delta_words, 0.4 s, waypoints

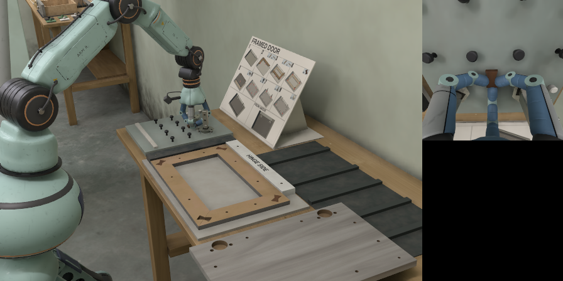R -95 699 1673, 0 100 0, 15 0 99, 11, tips 0 -16 132, 11 7 133, -10 6 132. Base. Camera 699, -2 41 91, 100 5 0

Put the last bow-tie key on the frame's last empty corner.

R up 7 close 11t500503498i495497497m504497498 B500500500
